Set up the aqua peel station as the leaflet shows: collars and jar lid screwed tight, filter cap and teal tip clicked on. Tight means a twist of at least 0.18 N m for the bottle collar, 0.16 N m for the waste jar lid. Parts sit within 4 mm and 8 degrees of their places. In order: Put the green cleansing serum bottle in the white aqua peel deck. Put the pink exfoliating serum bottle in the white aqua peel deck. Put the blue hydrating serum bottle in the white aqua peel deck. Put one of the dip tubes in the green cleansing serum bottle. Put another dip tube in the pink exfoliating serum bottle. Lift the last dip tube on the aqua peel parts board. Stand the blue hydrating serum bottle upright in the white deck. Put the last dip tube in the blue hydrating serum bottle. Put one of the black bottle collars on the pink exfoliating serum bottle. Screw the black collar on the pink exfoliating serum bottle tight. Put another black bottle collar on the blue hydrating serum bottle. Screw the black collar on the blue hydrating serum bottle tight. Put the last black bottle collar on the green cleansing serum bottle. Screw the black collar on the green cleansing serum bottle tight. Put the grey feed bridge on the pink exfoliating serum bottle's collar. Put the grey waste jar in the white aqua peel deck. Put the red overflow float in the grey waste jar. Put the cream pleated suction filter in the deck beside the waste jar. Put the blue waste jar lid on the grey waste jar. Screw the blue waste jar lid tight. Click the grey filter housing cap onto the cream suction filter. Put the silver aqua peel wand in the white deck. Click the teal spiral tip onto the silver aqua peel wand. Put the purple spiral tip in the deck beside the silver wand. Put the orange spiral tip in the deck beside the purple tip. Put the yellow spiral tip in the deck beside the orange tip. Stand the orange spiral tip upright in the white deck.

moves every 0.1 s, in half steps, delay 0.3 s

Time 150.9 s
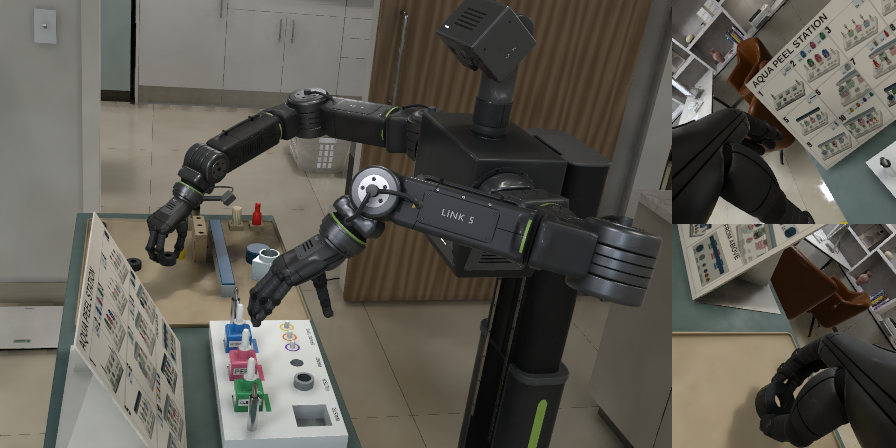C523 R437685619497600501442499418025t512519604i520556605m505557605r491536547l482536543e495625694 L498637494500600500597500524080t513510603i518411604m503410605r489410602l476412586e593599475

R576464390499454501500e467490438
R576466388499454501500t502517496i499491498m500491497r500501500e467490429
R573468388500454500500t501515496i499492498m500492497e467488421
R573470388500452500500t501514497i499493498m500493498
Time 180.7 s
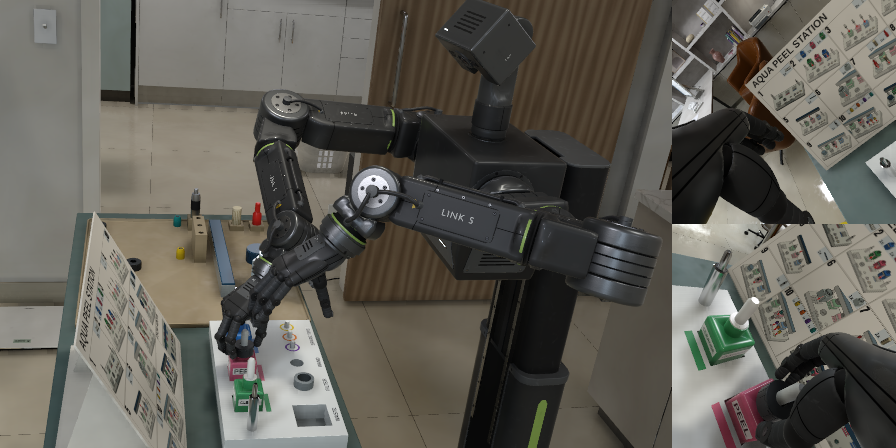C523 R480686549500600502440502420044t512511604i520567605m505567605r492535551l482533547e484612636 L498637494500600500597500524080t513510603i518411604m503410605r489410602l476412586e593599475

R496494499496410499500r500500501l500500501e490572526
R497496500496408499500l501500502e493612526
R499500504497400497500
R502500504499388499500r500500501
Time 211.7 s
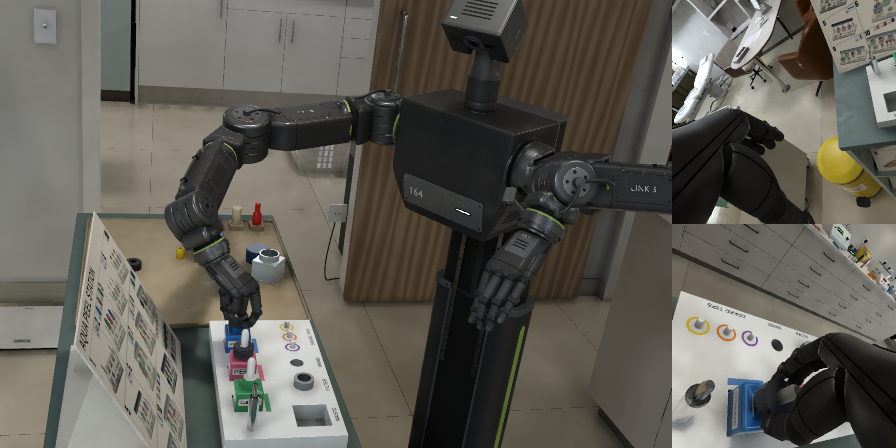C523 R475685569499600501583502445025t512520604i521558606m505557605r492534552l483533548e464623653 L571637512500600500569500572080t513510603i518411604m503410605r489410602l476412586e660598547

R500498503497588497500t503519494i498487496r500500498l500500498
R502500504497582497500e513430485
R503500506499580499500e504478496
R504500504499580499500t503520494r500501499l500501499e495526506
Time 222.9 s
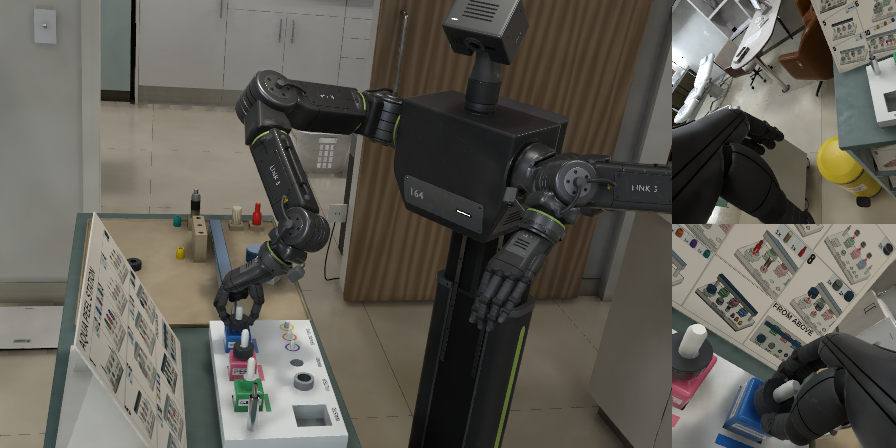C523 R475686569499600499400499498024t512520604i520558605m505557605r492535547l482534543e476604632 L571637512500600500569500572080t513510603i518411604m503410605r489410602l476412586e660598547

hold
R500502503501504499500t503513497i499493499m500496499e509494490
R500502503500508500500t501504500i500498500m500499500e512492487
R500502503500508500500t500499500i500501500m500501500e511494488
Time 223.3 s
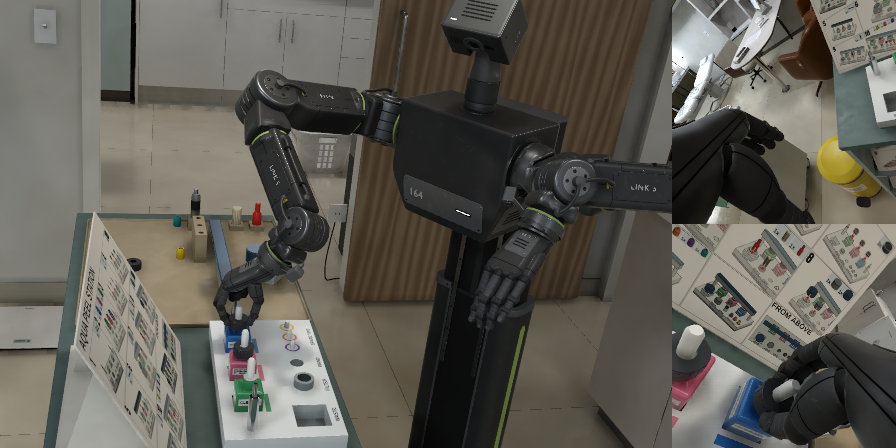C523 R475686569500600500400500498025t513520604i520558605m505556605r492536547l482535543e476604632 L571637512500600500569500572080t513510603i518411604m503410605r489410602l476412586e660598547

R501502501500498500500t500499500m500502500
R501500501501456499500t501499500i500502500m500502500
R500500503501412499500t501498500i500503500m500503500
R502498504501380499500t500495500i500506500m500507500r500500501l500500501e443510586
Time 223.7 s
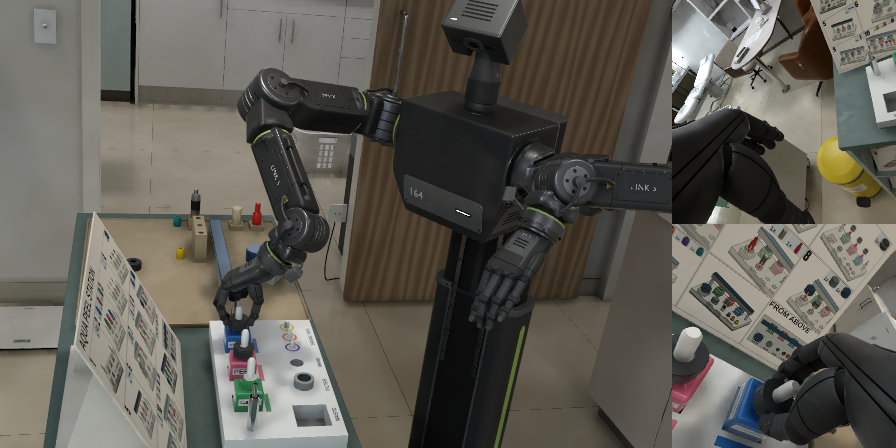C523 R475686569500600499400500502028t513518605i520559605m505557605r492536547l482535543e477603631 L571637512500600500569500572080t513510603i518411604m503410605r489410602l476412586e660598547

R503498506500368500500t499492499i500507500m500509500r500499503l500498502e433532609
R500498506499364499500t499495500l501498505
R499500504497368500500m500503500r500498505l500499503e456530595
R499498504497380500500r500500503l500500502e469528575
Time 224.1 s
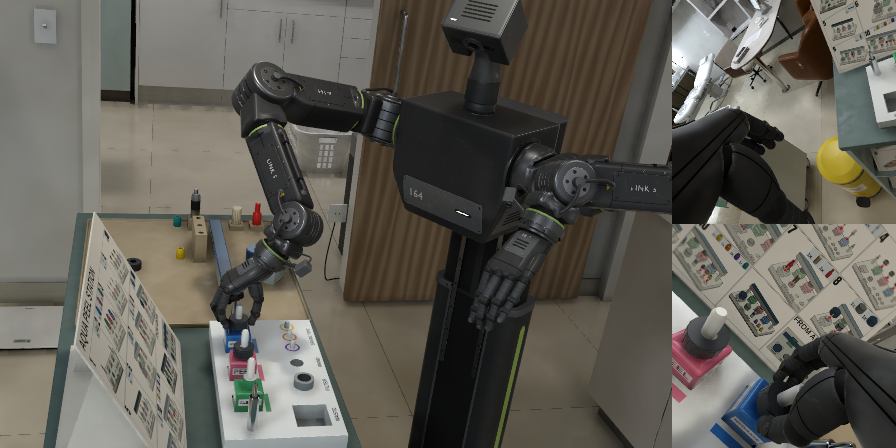C523 R475686569501600501412501452037t513514605i520564605m505563605r492536547l481535543e469603643 L570637512500600500569500572080t513510603i518411604m503410605r489410602l476412586e660598547

R499498504497394500500r500500503l500500501
R499496501499404499500r500500502l501500501
R496494499497412500500l501500501
R496494496496418499500r500500502l500500501
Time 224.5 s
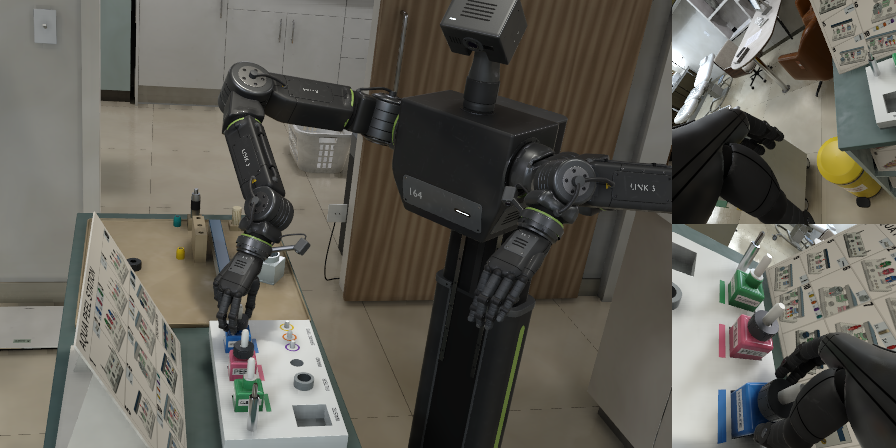C523 R475686570500600502471502404045t513510605i520568605m505568605r492535552l481533547e463607657 L570637512500600500569500572080t513510603i518411604m503410605r489410602l476412586e660598547

R499496499497418497500l500500501
R497498503500406497500r500500501l500500501
R499498504499386499500e507586469
R500498503497372497500l500500501
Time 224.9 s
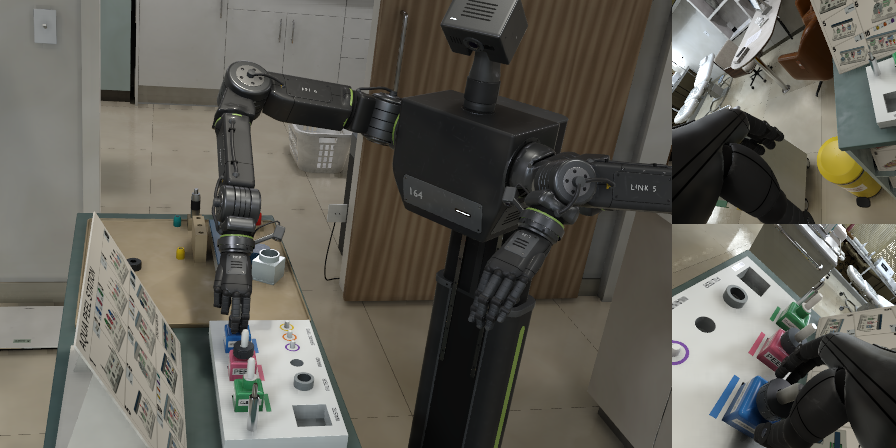C523 R475686569498600502524502403045t512510605i520568605m505568605r492534555l482533549e462612658 L571637512500600500569500572080t513510603i518411604m503410605r489410602l476412586e660598547

R504498501498366496500t500501500i500499500m500499500e538550405
R506496503498392496500t500507500i500493500m500494500
R507496504499430499500t500512500i500488500m500488500
R503498506500466500500t500512500i500489500m500488500
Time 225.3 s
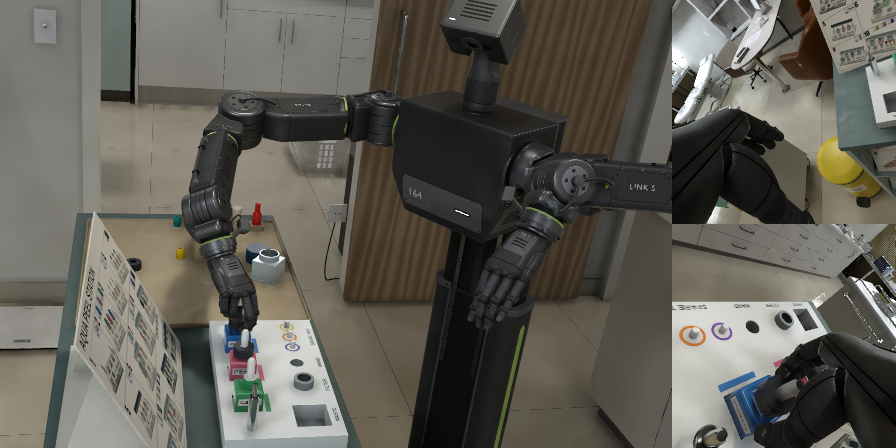C523 R474686569498600501580502439045t512510605i520568605m505568605r492534555l482533550e465625650 L570637512500600500569500572080t513510603i518411604m503410605r489410602l476412586e660598547

R500500506t500503499i500497499m500499499
Rt501509498i499496499m500499499r500500499l501500499
Rt502517495i499493498m500496498r500500497l501500498
R500500503499534501500t502518495i499491498m500493498
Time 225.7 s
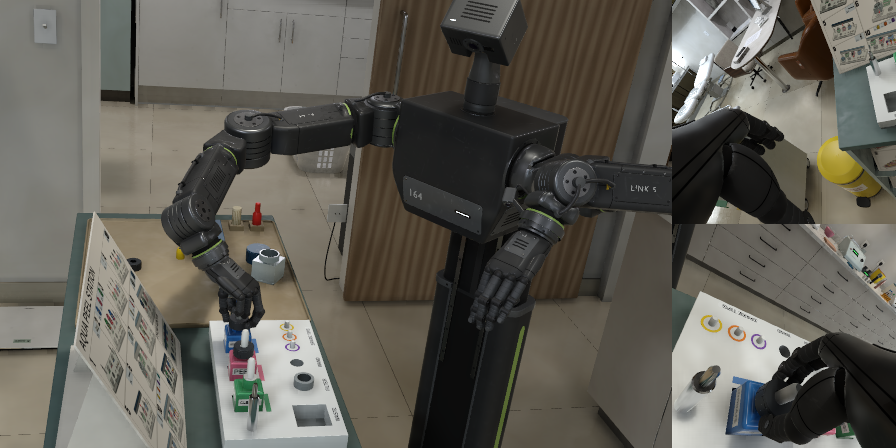C523 R475686569500600500597500476028t512518605i520559606m505558606r492534555l482533550e468627642 L571637512500600500569500572080t513510603i518411604m503410605r489410602l476412586e660599547

R500498503500578503500t502519495i499488497m500491497l500500498e469480567
R499498504499614501500i498488497m500490497r500500498l500500498
R497500506500630500500r500500498e467444584
R499500504497622497500r500500498l501500498
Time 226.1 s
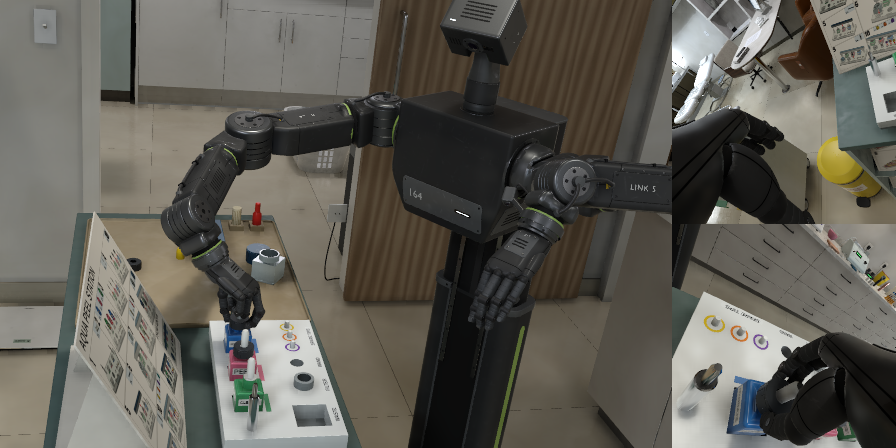C523 R475686569499600500594501467026t513520604i521559605m505559605r492534553l482533548e466626647 L570637512500600500569500572080t513510603i518411604m503410605r489410602l476412586e660599547

R500500503496604499500
R501500501496590499500r500500498l500500498
R500500503499582499500e515416484
R502500504499578499500e509454490
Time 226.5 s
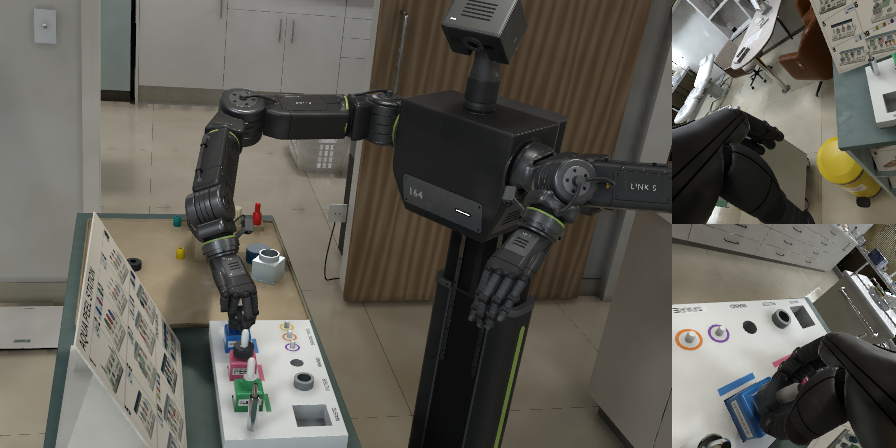C523 R475686570499600502548502412026t513520604i520558605m506559604r492534550l483533546e462615658 L571637512500600500569500572080t513510603i518411604m503410605r489410602l476412586e660598547

R504500504499576499500m499492498r500501498l500501499e499508501
R501500501497580500500e491544510
R499500501497596500500
R499500501497616500500e505542464
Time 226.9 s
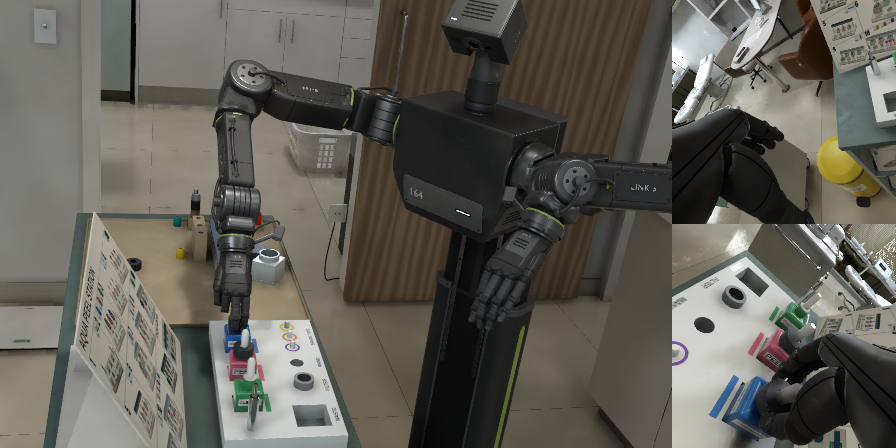C523 R475686570499600502500502400026t512520604i520558605m506558605r492534549l482533544e464606657 L571637512500600500569500572080t513510603i518411604m503410605r489410602l476412586e660598547

R499500501499630501500r499501499l500501499e521522430
R499500501499636501500e538494402
R499502501500638503500e558462383
R499500501501634501500t502516496i499491498m500493498e576444375
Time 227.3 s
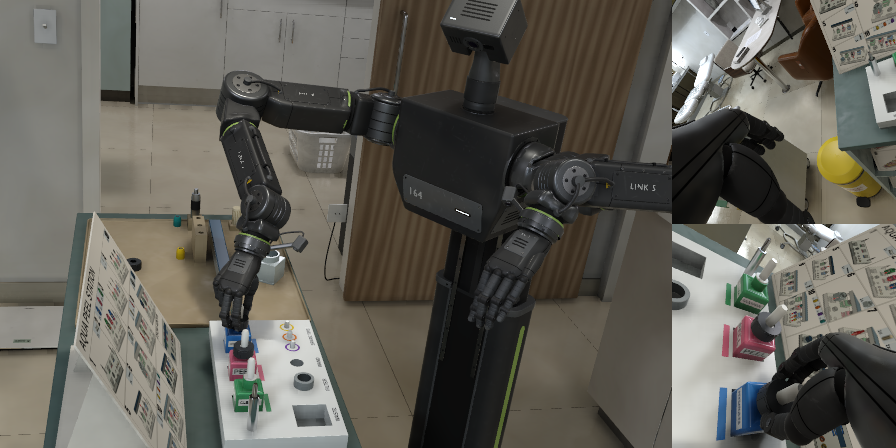C523 R475686570501600501444501417025t512520604i520558605m505559605r492535547l482534543e464613653 L570637512500600500569500572080t513510603i518411604m503410605r489410602l476412586e660598547

R499500504501604501500t501507498i500497499m500497499e570452399
R499498504500564503500t501500500i500501500m500501500
Rt501499500i500502500e525486469
R499500504501506501500t501499500i500502500m500502500
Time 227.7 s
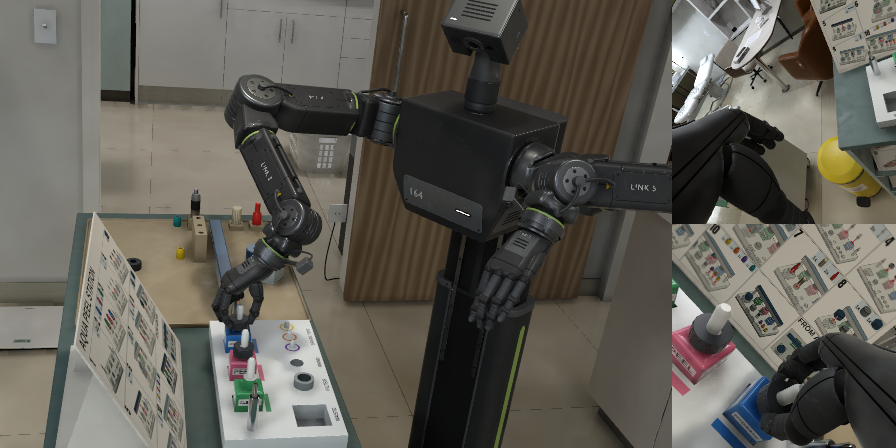C523 R475686569501600500401501483026t512519604i520557605m505558605r491536547l482535542e474605634 L571637512500600500569500572080t513510603i518411604m503410605r489410602l476412586e660598547

R499500504503466500500t501499500i500503500m500502500e499478510
R501498501501420499500t500496500i500505500m500505500r500500501l500500501
R503498503500386500500t500492500i500508500m500507500r500500503l501498502e447504582
R502498504500370500500t500492500r500499503l501498504e430534609
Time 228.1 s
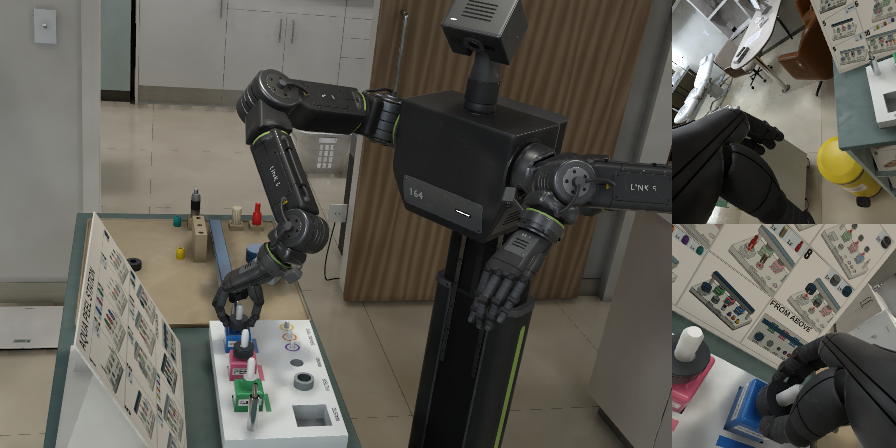C523 R475686569500600500400500500030t512517604i520560605m505560605r491536547l482535542e477603632 L570637512500600500569500572080t513510603i518411604m503410605r489410602l476412586e660598547

R499498507500366500500t500497500r500498505l500499505
R497498506499364499500r500500503l500499504e451536601
R500496503497376500500r500500503l500500503
R500496503497390500500e481514550
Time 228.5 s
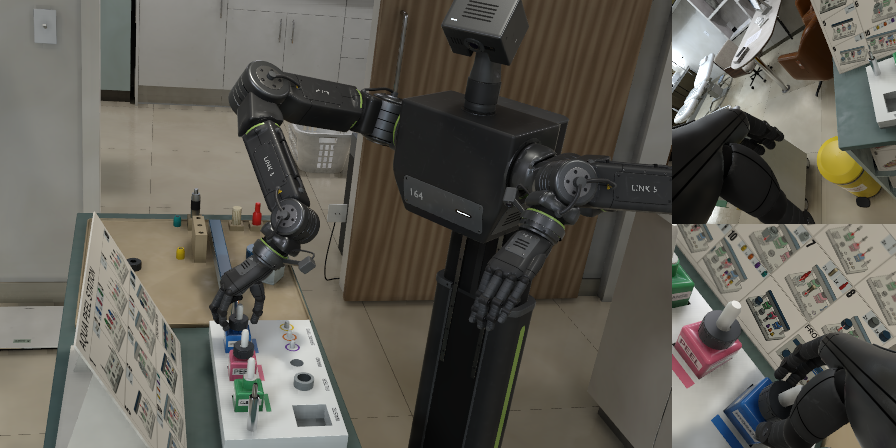C523 R475687569500600501421501438045t512509605i520567605m505567605r491535550l482533546e468605647 L571637512500600500569500572080t513510603i518411604m503410605r489410602l476412586e660598547

R501496501497402500500r500500502
R497496500497410497500l501500501
R496496496496416499500
R497496497496418499500r500499501
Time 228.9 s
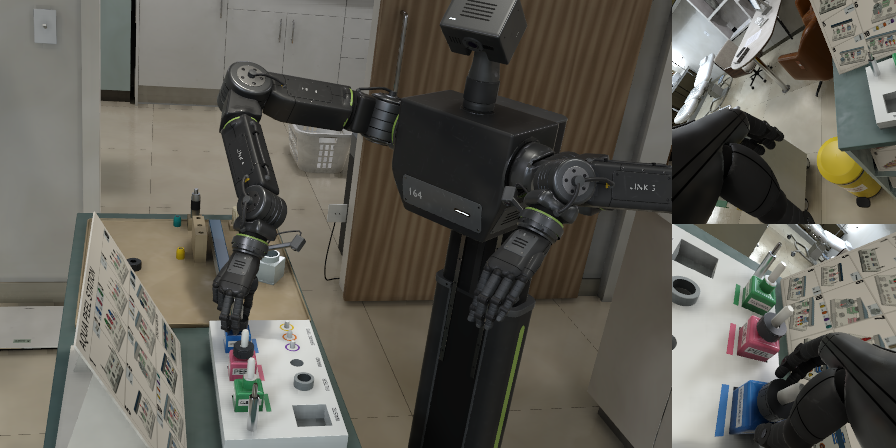C523 R475687570499600502483502402045t512510604i520568605m505567605r491534554l482533549e464606657 L570637512500600500569500572080t513510603i518411604m503410605r489410602l476412586e660598547

R497498500497408497500
R499498504499390499500e504586474
R502498504497374497500
R504498501497366497500e536550411
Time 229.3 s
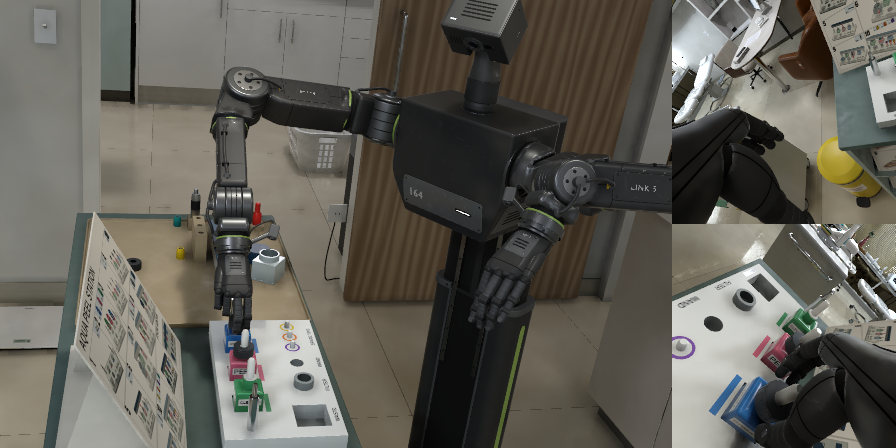C523 R475686569498600502534502406045t512510604i520568605m505567605r491534555l482533550e462616658 L570637512500600500569500572080t513510603i518411604m503410605r489410602l476412586e660598547

R504496501498386496500t500506500i500494500m500495500
R506496503500424497500t500511500i500489500m500489500
R504498504500460500500t500512500i499488500m500489500
Rt500501500i499499500m501500500
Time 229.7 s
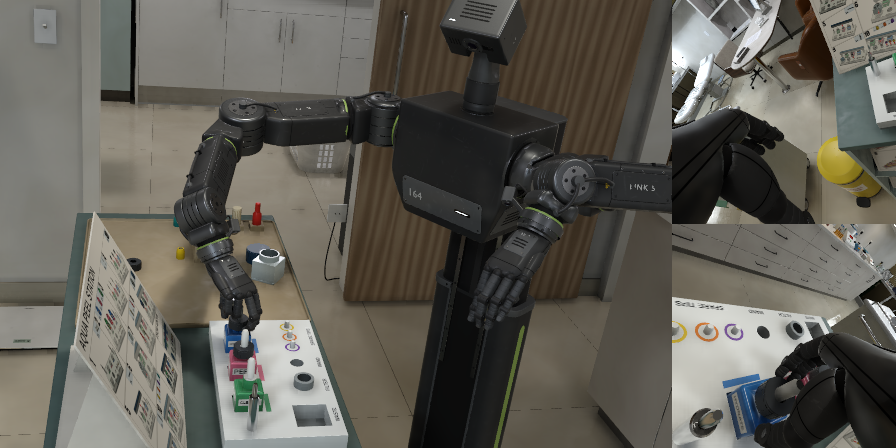C523 R475686569499600500588501453045t512510605i520568605m505567605r491534555l482533550e466626647 L570637512500600500569500572080t513510603i518411604m503410605r489410602l476412586e660598547

Rt501506498i499498499m500500499r500500499l500500499
Rt502514496i499494498m500496498r500500497l500500498
R499500501501526501500t502518495i499491498m500492497
R499500501501570501500r500500498l501500498e473486556
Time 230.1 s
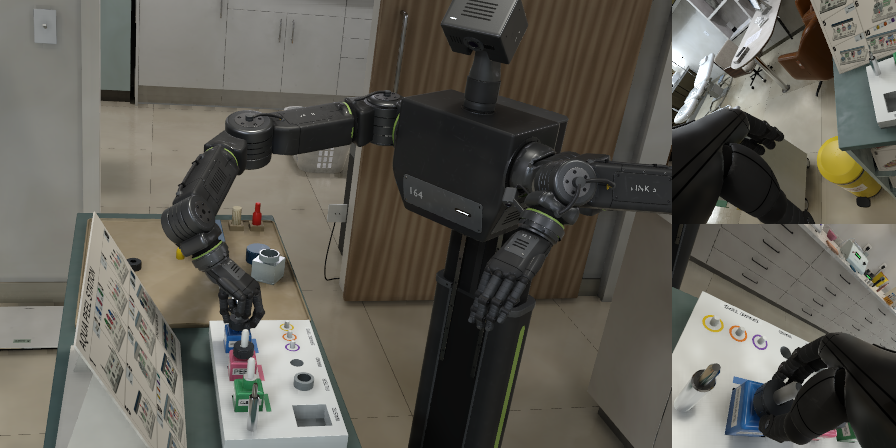C523 R475686569500600499597500477030t512518605i520560605m505560605r491534555l482533550e469627642 L570637512500600500569500572080t513510603i518411604m503410605r489410602l476412586e660598547

R499498504499608501500t501517496i499489498m500491498r500500498l501500498
R500498506499628501500m500492498r500500498e464450589
R502498504497624500500r500500498l500500498
R501498501497606497500t503517495r500500498l500500498
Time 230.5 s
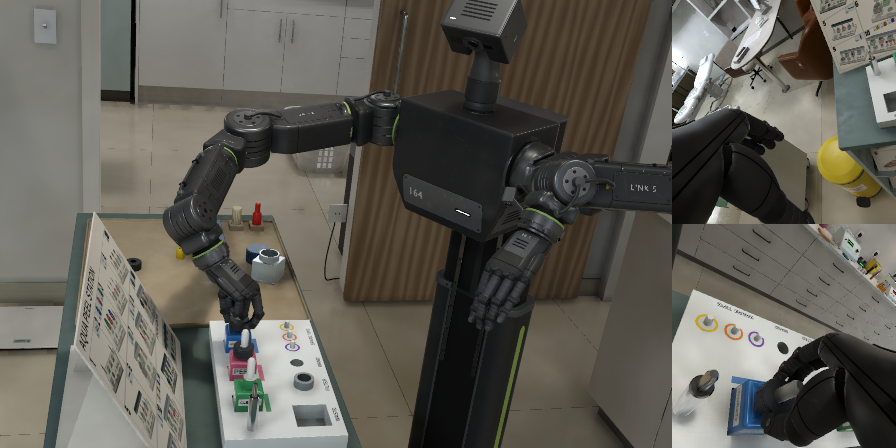C523 R475686569499600501589502454025t512521604i520559605m505558604r492534552l482533548e465625650 L570638512500600500569500572080t513510603i518411604m503410605r489410602l476412586e660598547

R501500501496590496500
R503500503497582497500r500501498l500501498
R503500506499578499500e512438487
R504500504499576499500e501492499
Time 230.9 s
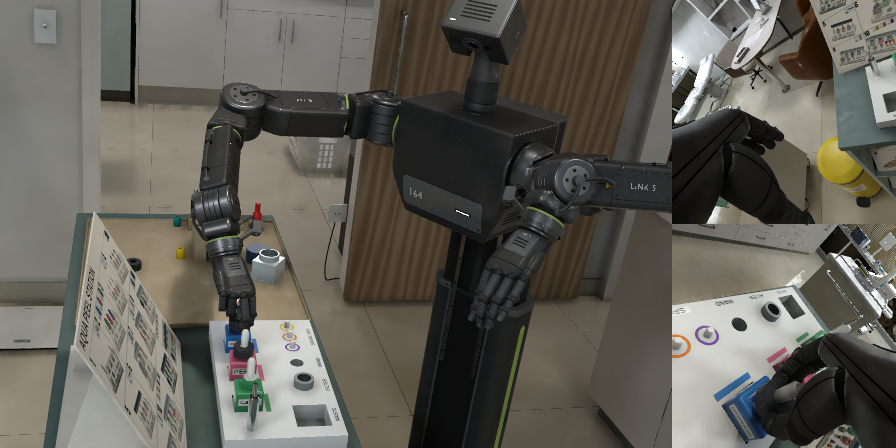C523 R475686569499600502538502407025t511520604i520558605m506558604r492533550l482533545e462613658 L570637512500600500569500572080t513510603i518411604m503410605r489410602l476412586e660598547

R503500503499576499500e492536509
R500500503499588501500t505518496r500501499l500501499
R497500503499610501500
R499500501499626501500e516530441
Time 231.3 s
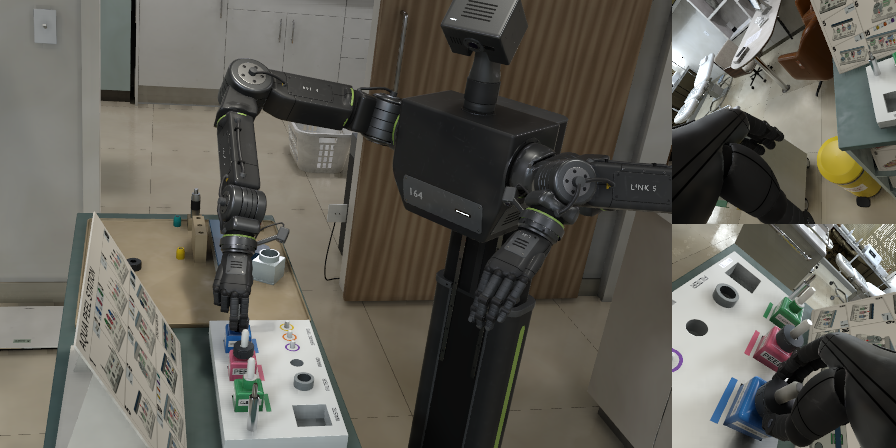C523 R475686569500600501492501400025t510520604i520558605m505558604r492534548l482534544e463608658 L570637512500600500569500572080t513510603i518411604m503410605r489410602l476412586e660598547

R501500501499634501500e531506412
R503500500500636503500e552474387
R501500501500638503500e573448372
R500500500502614504500e573452391
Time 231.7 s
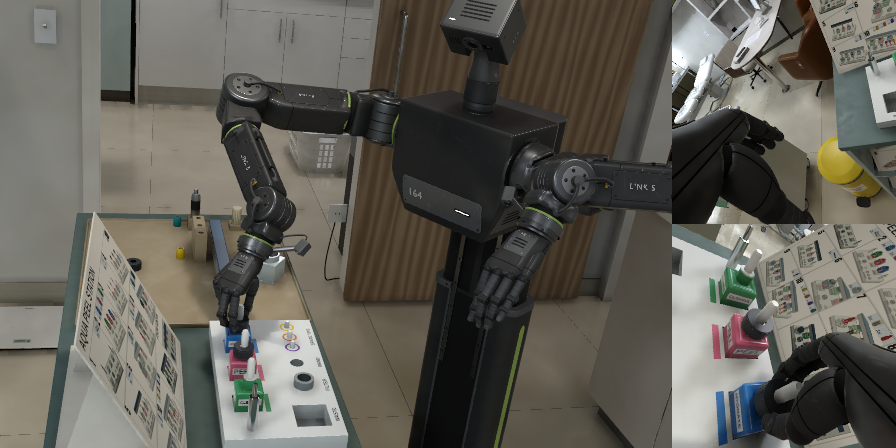C523 R475686570501600500433501426025t511520604i520558605m506558604r492535547l482535543e465613650 L570637512500600500569500572080t513510603i518411604m503410605r489410602l476412586e660598547

R500498500502570504500t506518495m499493498r500501499
hold
hold
hold
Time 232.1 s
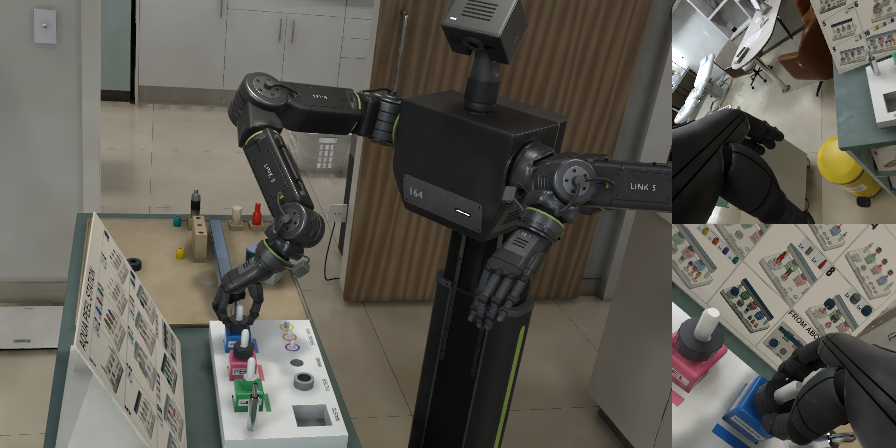C523 R475686569500600499400500491025t511520604i520558605m505558604r492535547l482535543e475605633 L571637512500600500569500572080t513510603i518411604m503410605r489410602l476412586e660598547

hold
R500500503501504499500t502509498i499495499m500497499e508494491
R500500503500508500500t499500500i500499500m500501500e511492488
Rt500499500i500501500e509494490
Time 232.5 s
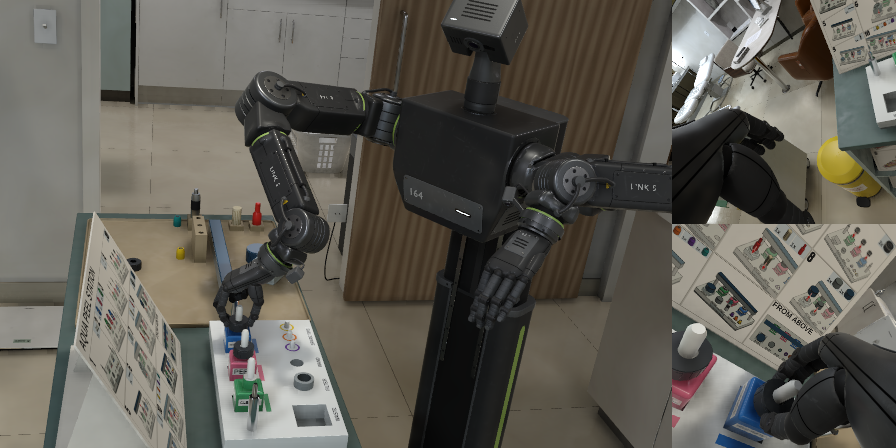C523 R475686569500600500400500498025t513520605i520558605m505557604r492536547l482535543e476605632 L570637512500600500569500572080t513510603i518411604m503410605r489410602l476412586e660598547

R500500503500498500500t500499500i500502500m500502500
R500500503500460500500t501499500i500502500m500502500e494480516
R499500504500418500500t501498500i500503500m500503500
R499500504500388500500t501492500i500508500m500509501r500499503l500499503e448506577
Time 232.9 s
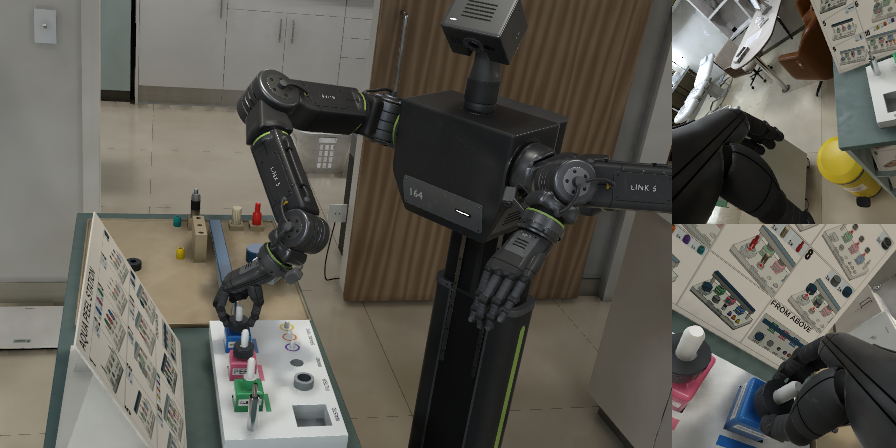C523 R475686569500600500400500502028t511518605i520559606m504558604r492536547l482535543e477603631 L571637512500600500569500572080t513510603i518411604m503410605r489410602l476412586e660598547

R502498504501378499500t500491500e430540607
R499498504499376499500t500495500r500498506l500498505
R499498504499374499500m501501500r500499503e453534596
R500500506499374499500t500501500m501500500l500500502e467524581
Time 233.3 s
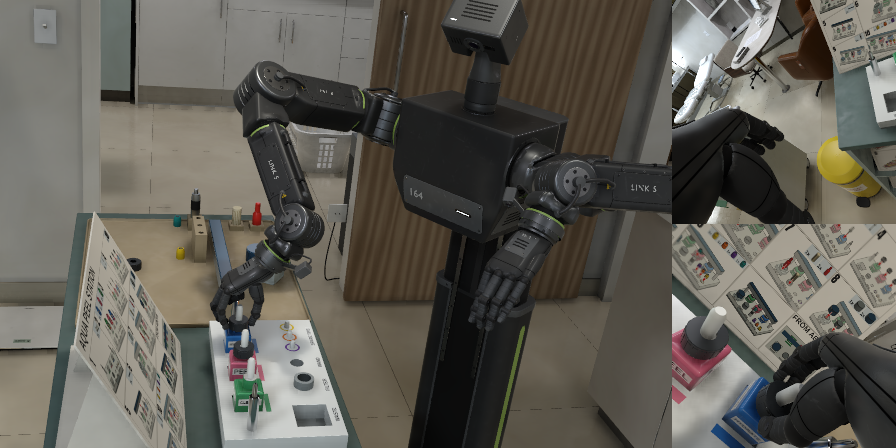C523 R475687569500600501411500455040t512513605i520566606m504565605r492535548l482534544e470603642 L571637512500600500569500572080t513510603i518411604m503410605r489410602l476412586e660598547

R502500504499376499500r500500502l501500501e481508553
R499496501496388499500r500499502l501500501e491498530
R497494497494404500500r500500502l500500501e491528519
R497494497494412500500r500500502l500500501e487576520
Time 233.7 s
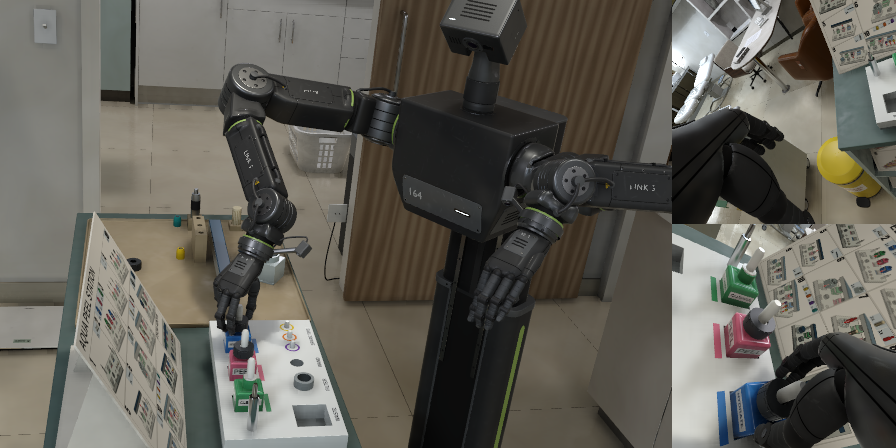C523 R475687570500600503466503406045t512510605i520568606m505568605r492534552l482533548e464607656 L570637512500600500569500572080t513510603i518411604m503410605r489410602l476412586e660598547

R497498500499402499500l500500501
R499498504498388496500
R499498504498378496500
R503498503496380496500t500503500i500497500m500497500
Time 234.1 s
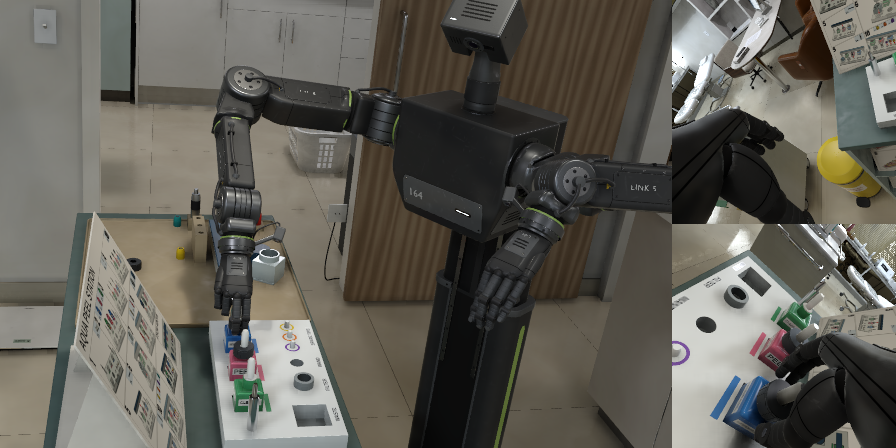C523 R475687569498600502525502403045t512510605i520568606m505568605r492534555l482533549e462616659 L571637512500600500569500572080t513510603i518411604m503410605r489410602l476412586e660598547

R503498503497410497500t500508500i500492500m500491500
R503498503499446499500t500512500i500488500m500488500
R502498504500476500500t500509500i500491500m500495500
Rt501504499i500497499m500498499
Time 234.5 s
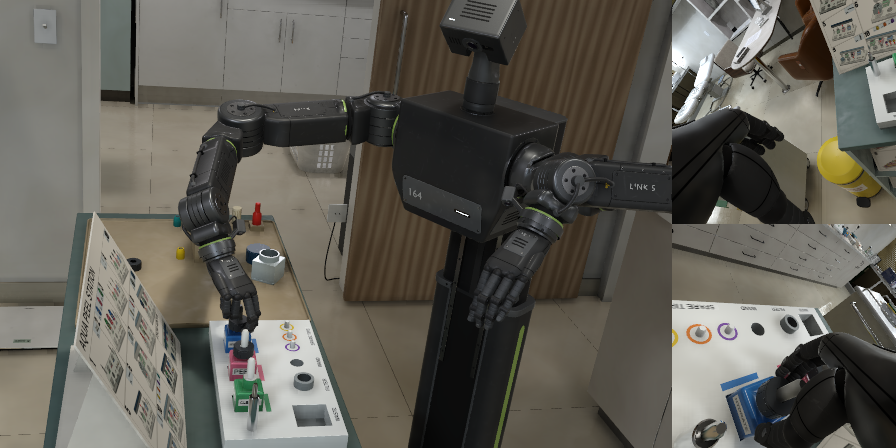C523 R475687569499600500582501442042t512512605i520567606m505566605r492534555l482533550e465628651 L570637512500600500569500572080t513510603i518411604m503410605r489410602l476412586e660598547

Rt501511497i499496498m500495498r500500498l500500498
R500500503500508500500t502518494i499492497m499492496l501500498
R499500501500546500500r500500497e486486530
R499500501501588501500t501518495i499490498m500490497l501500498
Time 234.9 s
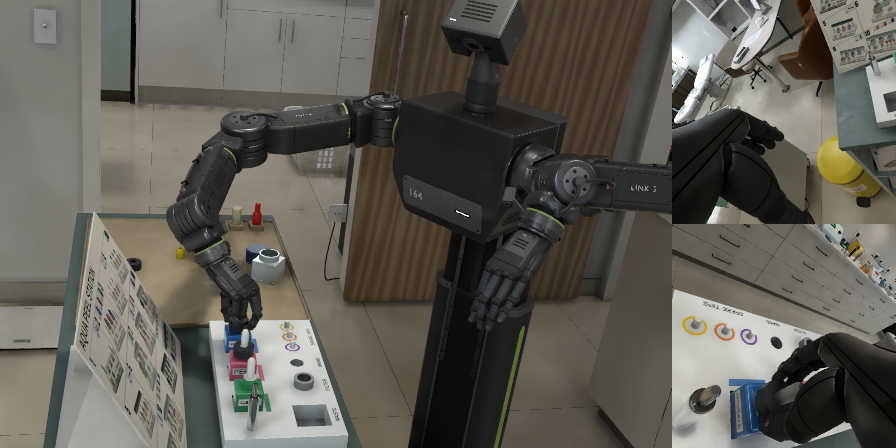C523 R475686569500600500590500456028t513518605i520559606m505559605r492534555l482533550e466629649 L570637512500600500569500572080t513510603i518411604m503410605r489410602l476412586e660598547

R500498503500614503500r500500498
R499498504497620500500r500500498l500500498e481436553
R500498503496614499500r500500498l500500498
R502500504497604497500e498440514
